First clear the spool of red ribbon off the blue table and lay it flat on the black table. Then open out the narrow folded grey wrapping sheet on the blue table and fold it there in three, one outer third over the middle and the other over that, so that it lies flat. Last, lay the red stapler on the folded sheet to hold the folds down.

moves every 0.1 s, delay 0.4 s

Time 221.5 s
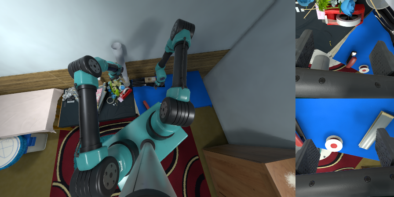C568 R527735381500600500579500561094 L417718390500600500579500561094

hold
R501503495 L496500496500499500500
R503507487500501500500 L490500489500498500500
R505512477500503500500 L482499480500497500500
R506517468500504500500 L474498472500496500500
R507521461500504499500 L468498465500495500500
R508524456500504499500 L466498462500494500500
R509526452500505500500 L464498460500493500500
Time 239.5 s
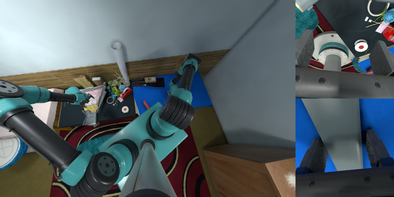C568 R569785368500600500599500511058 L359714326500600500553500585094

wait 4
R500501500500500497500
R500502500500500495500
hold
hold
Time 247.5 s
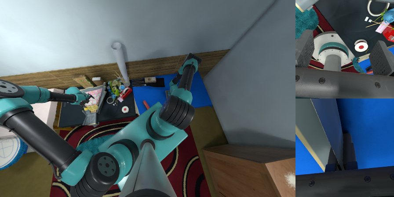C568 R569785368500600500599500511002 L359714326500600500553500585094

R503492481495516493500
R504496477493516493500
R505498475493516493500
R505499474494516494500
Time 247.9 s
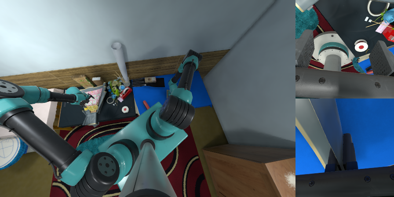C568 R569778366509600499599490491002 L359714326500600500553500585094

R504500473494517494500
R504500473493517493500
R504500473493516493500
R504499473493516493500
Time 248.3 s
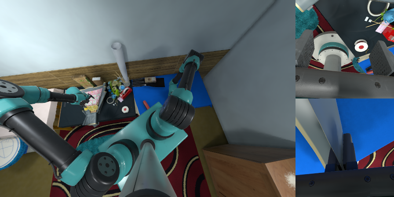C568 R571775357519597486593478469002 L359714326500600500553500585094

R504499473494516493500
R504499474494516494500
R503499473493516494500
R503499474493516494500
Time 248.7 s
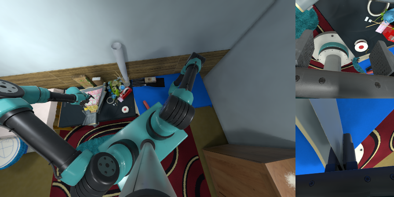C568 R573775345523593472580465450002 L359714326500600500553500585094

R504499474494516493500
R503499474494516493500
R503499473494516493500
R503499473494516493500
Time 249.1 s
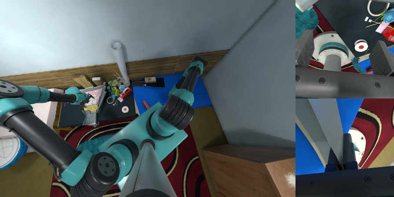C568 R574775334523587457562453437002 L359714326500600500553500585094

R503499474493515494500
R502500475493516494500
R502502477494515494500
R502509482496511495500
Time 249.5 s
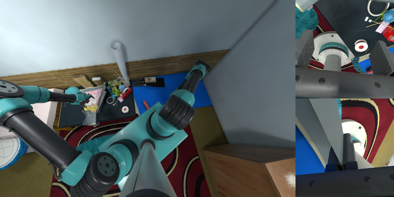C568 R576774322520580444539441429002 L359714326500600500553500585094

R501516490497507497500
R499519501
R498517510500501499500
R498507517
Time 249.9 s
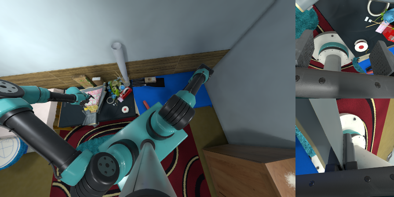C568 R577774311513573433517432429002 L359714326500600500553500585094

R498498519
R497493521
R497493519
R498495512
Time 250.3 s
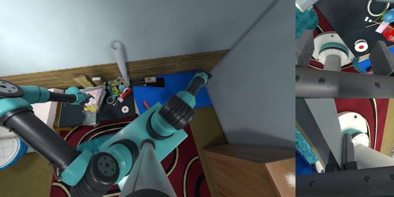C568 R577782311510571430510429430002 L359714326500600500553500585094

hold
hold
hold
R499501510
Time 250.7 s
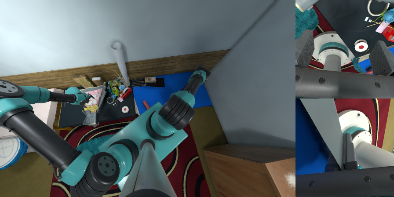C568 R576780319511571430510429430002 L359714326500600500553500585094

R497501520
R497502525
R497504526
R496506526
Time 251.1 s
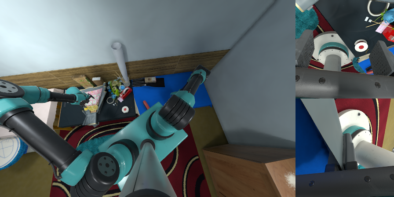C568 R575779320511571430510429430002 L359714326500600500553500585094

R496505525
R497505522502500501500
R498504518506501501500
R498504513511501501500
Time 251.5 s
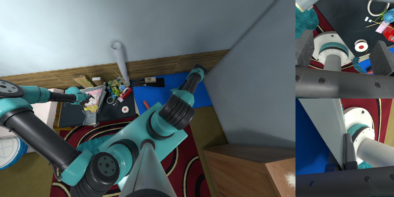C568 R574781332511571430510429430002 L359714326500600500553500585094

R498503510515499502500
R499502507514496502500
R499500506510493502500
R499498505503489500500
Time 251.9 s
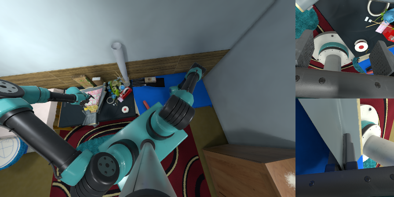C568 R572783341509576436511436424002 L359714326500600500553500585094

R499496504497485499500
R499495503495482498500
R500495503495482498500
R500496503496482498500
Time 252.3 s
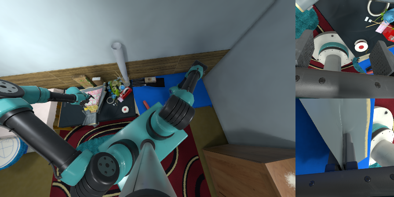C568 R572783344513585449520447417002 L359714326500600500553500585094

R500497502497482498500
R500498502498481497500
R501499502499481497500
R501499502499481497500
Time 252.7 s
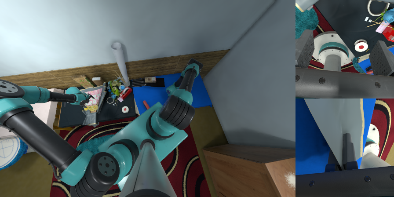C568 R572781345527581448537442428002 L359714326500600500553500584094

R500499501499482498500
R499499501499482498500
R500499502499482497500
R500499503499481497500
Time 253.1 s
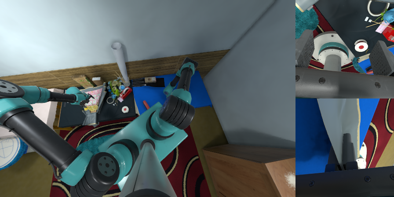C568 R572780346543579457554439442002 L359714326500600500553500585094

R500499502498481498500
R499499502498482498500
R499499502499482497500
R499499502499482497500
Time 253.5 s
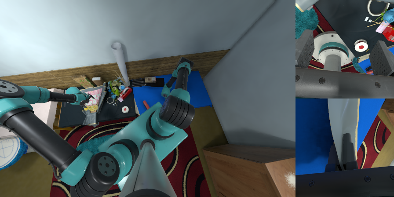C568 R572780346558576471566435462002 L359714326500600500553500585094

R499499502499481497500
R499499502499481498500
R499499502499482498500
R498499502499483497500
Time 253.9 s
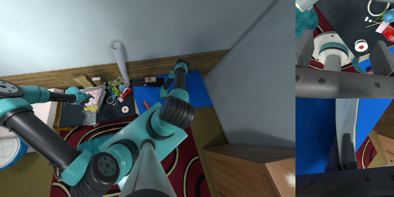C568 R572780347565574485571433480002 L359714326500600500553500585094

R498499502499484498500
R499500501499490499500
R500500501
hold
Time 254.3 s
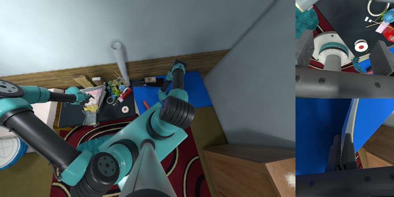C568 R572779348570572502572430501002 L359714326500600500553500585094

hold
hold
hold
hold
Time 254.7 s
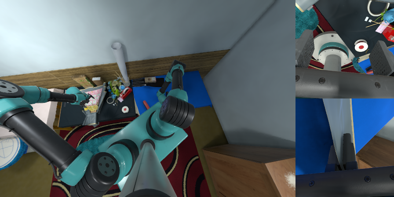C568 R571779349570571510570429510002 L359714326500600500553500585094

R500500500500500500540
R500500500500500500540
R500500500500500500540
hold
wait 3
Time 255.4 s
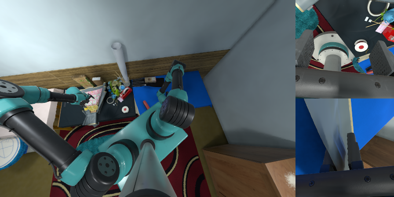C568 R571779349570571510570429510017 L359714326500600500553500585094

hold
hold
hold
R493493499
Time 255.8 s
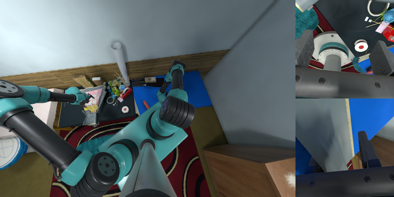C568 R571779349570571510570429510044 L359714326500600500553500585094

R486486497
R480479497
R478477497500499500500
R484482499499496500500
R493489501499492501500
R499495503499487501500
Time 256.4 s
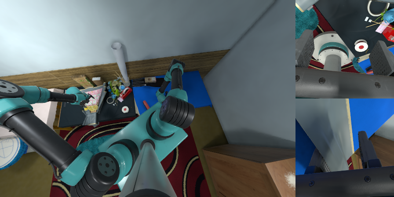C568 R568776348570571510570429510044 L359714326500600500553500585094

R501498504498483502500
R502499503497482502500
R502499504498482502500
R503500504498481502500
